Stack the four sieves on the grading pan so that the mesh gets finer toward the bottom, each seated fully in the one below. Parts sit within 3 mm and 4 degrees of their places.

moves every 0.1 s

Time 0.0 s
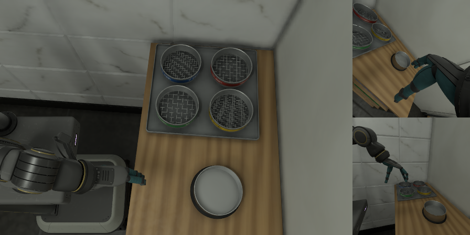C570 R465665270501600499600499499080t513490603i518589604m503589605e364620286

R501500500t500501500
R508503503t500506501i500494501m500494500
R518509508500498499500t500511501i500489501m500488500
R532516514500496497500t500515501i500488501m500488500
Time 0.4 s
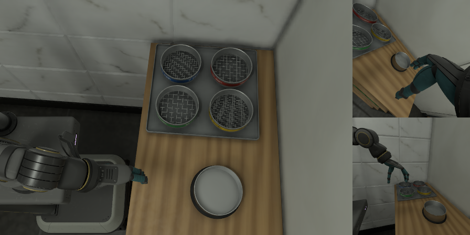C570 R468666271501600499600499500071t513497604i518581606m503582605e365620286

R544522520500494496500t500513500i500489500m500488500
R551527526500493494500t500511500i500489500m500488500
R554530531501492493500t500511500i500489500m500488500
R554532536501491492500t500506500i500491500m500493500
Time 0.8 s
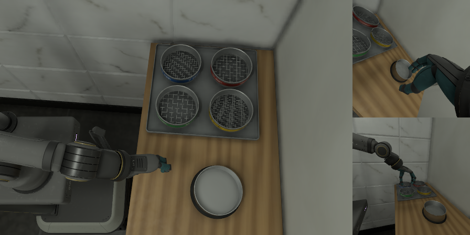C570 R484675280507600500599493508043t513511605i518568606m503568605e378618284

R553532538501491492500t500505500i500495500m500495500
R552531540501490492500m500499500
R551529540502490491500t501511498i500493499m500496499
R550529542502490491500t500501500i500498500m500499500
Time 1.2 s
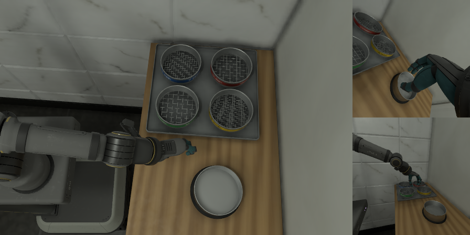C570 R501685292515599502597485519032t513518604i518561605m503564605e394619284

R548529544502490491500t500507499i500494499m500496499
R544531548503490491500t499496500i500503500m500500501
R541532550503490491500t500497500
R538534552503490491500m500501500
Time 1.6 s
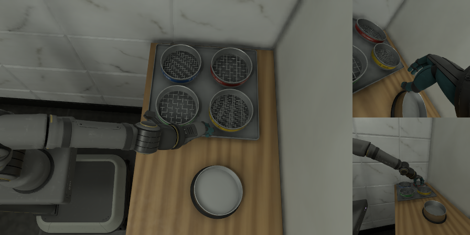C570 R516695308523597507593476529034t513517604i518563605m503563606e409624285

R536535552503491492500
R533536551503491493500
R530537549503492494500
R524535542503494495500
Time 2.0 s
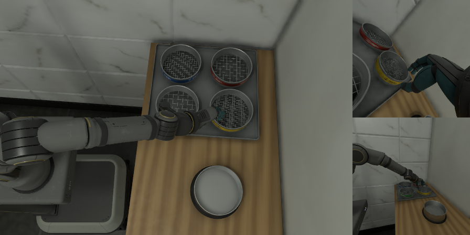C570 R527707324529595512587469537035t513515604i518563605m504563605e424634284

R517531533502496496500
R510523520
R505513510501499498500
hold
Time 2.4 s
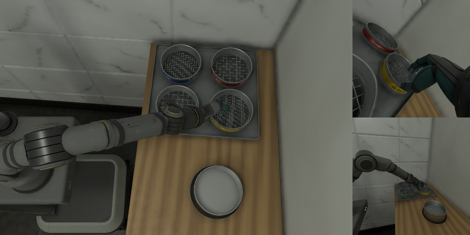C570 R530714331531594514586466539035t513515604i518563605m504563605e432642283

hold
hold
R500500500
R499507500t500506500i500494500m500494500
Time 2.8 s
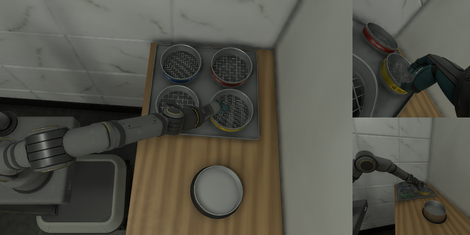C570 R530715331532594514585465539035t513516604i518563605m504563605e433642282

R498515500t500511500i500489500m500489500
R497524500t500511500i500489500m500489500
R497528500500499499500t500510500i500489500m500489500
R498527500t500503500i500495500m500495500
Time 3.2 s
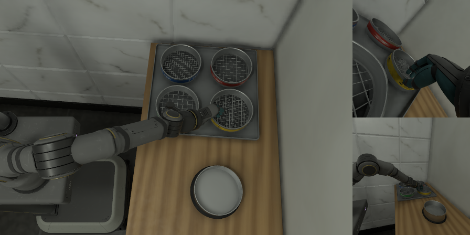C570 R529722331532594514585465539011t513527604i518551605m504551605e435646279

R499523499t500502500i500496500m500496500
R500517500t500503500i500498500
R500512500
R500507500t500503499i500497499m500499500
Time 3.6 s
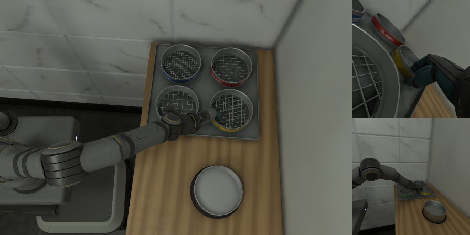C570 R529728332532594514585465540006t513529604i518548605m504548605e438651276

Rt500508497i500493498m500497499
Rt501511496i499492497m500496498
Rt501509497
Rt501507498m500498499
Rt500506498
Rm500499500
Rt500505498i500496499
R500498499t501505499
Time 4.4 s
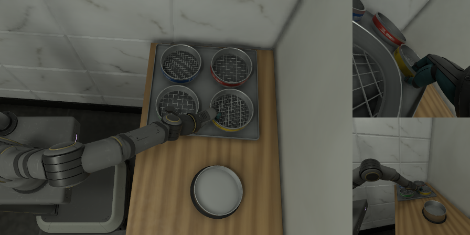C570 R529729332532594514585465540000t513532603i517544604m503545604e438652276

Rt501504499i500497499
hold
Rt500503499m500499500
Rt500502499i500498499
Rt500502500
Rt500501500i500499500
Rt500506499i500496499
Rt501512495i500492497m500497498
Rt501515494i500490496m500495498
hold
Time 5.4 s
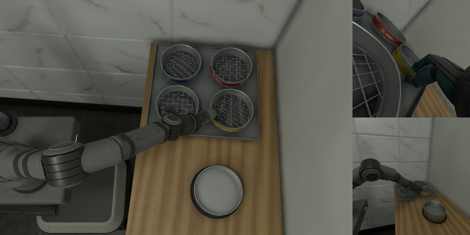C570 R529728331532594514585465540000t513533604i518544605m503545604e438652276

Ri499489496m501495498
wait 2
R500488500
R500476499500501500500
R498461491500504500500
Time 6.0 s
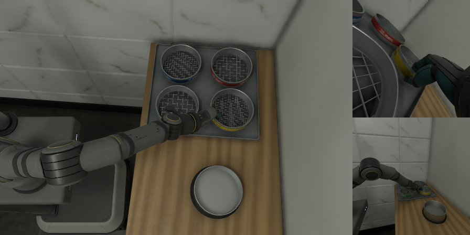C570 R529727332532594514585465540000t513533603i518544605m504544605e437650277

R494452479500508500500
R490453463500514500500
R486459451501520500500t503515494i499492496m500493496
R484468444501524500500e463465505
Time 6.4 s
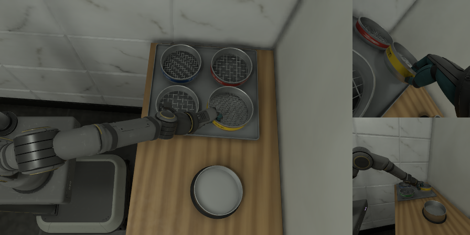C570 R527712323533594510589465529000t511533603i518542605m504546605e427637281

R482475441500526499500e465470505
R482481441500526499500
R482486441499525499500
R484489441500525499500t504514494
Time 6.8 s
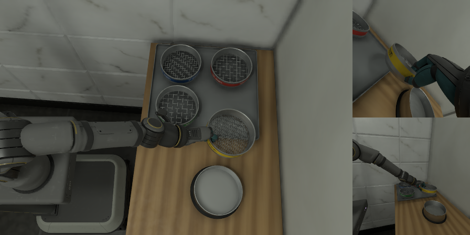C570 R521705304536593501593464502000t512533603i518543605m504546605e417628282

R485492440500525499500
R484495439499525499500
R483499440499523499500
R486507451499518499500
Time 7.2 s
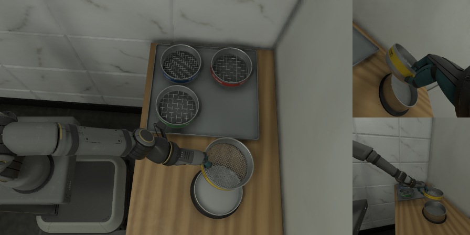C570 R516703285536593491590463478000t512533603i518543605m504546605e411625282

R490513465499512499500
R495512482
R498507492500503500500
hold
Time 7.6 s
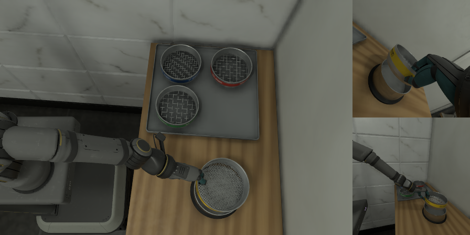C570 R514706276535593487587463469000t513533603i518543605m504545605e411625281

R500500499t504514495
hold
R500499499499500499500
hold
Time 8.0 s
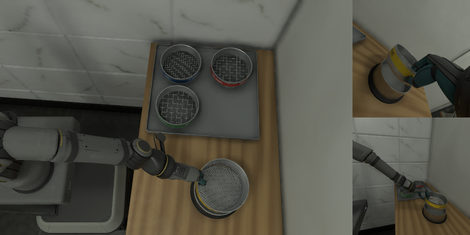C570 R513706276535593487587463468000t513533603i518543605m504545605e412625281

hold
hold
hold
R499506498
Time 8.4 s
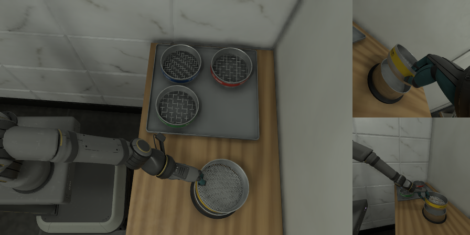C570 R513706276535593487587462468000t513533603i518543605m504545605e411625281

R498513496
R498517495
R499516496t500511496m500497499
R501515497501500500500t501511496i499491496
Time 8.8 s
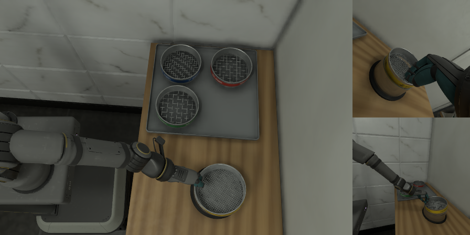C570 R513711274535593486587462468000t513537602i518543604m504541603e414626280

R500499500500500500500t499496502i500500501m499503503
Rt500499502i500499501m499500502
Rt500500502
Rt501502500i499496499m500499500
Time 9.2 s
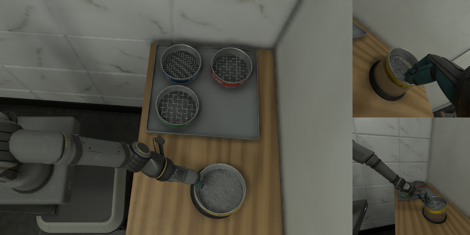C570 R513710275535592486587462468000t512535605i518544606m503542605e413626280

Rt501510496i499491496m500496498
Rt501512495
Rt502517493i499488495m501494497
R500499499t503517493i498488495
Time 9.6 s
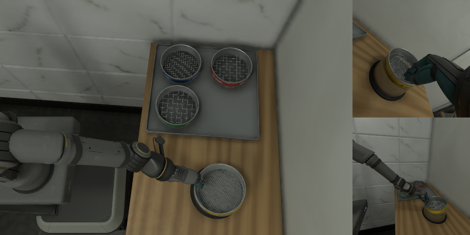C570 R513710275535593486587462468000t512539603i521540605m504541605e413626280

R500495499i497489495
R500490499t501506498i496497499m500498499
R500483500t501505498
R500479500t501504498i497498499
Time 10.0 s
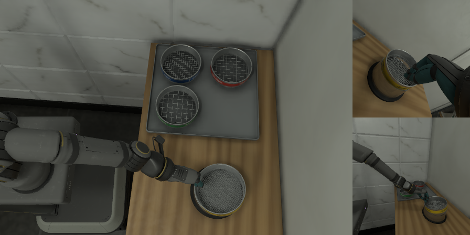C570 R513707275535593486587462468000t511540603i518540605m504542605e412625281

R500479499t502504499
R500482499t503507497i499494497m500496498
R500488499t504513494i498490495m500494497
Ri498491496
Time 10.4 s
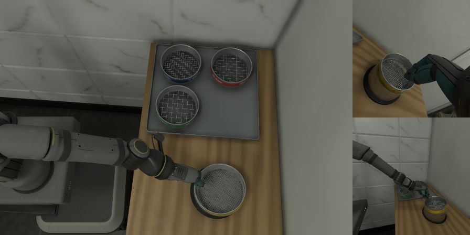C570 R513702275535593486587462468000t511541602i519538604m503542605e409624282

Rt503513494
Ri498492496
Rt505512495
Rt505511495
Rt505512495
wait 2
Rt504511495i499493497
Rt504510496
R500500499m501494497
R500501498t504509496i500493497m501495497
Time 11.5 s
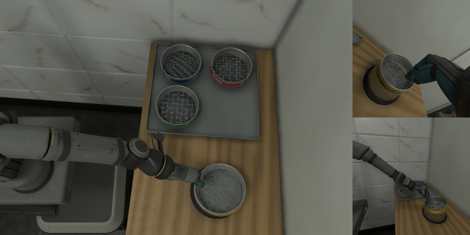C570 R513702274535593486587462468000t509541603i516539604m502542605e408624282

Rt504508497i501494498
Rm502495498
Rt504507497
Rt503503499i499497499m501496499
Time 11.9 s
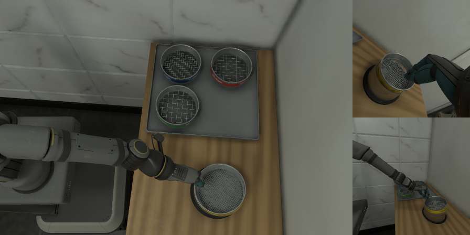C570 R513702274535593486587462468000t511541603i518538604m504542606e408624282

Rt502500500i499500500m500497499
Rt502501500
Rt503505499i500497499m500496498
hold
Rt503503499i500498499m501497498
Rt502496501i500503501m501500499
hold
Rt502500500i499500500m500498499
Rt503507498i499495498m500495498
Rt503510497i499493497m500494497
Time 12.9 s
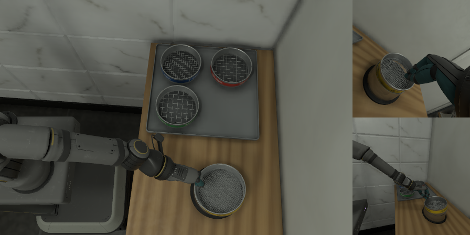C570 R513702274535593486587462468000t510540603i518540605m503543606e408624282

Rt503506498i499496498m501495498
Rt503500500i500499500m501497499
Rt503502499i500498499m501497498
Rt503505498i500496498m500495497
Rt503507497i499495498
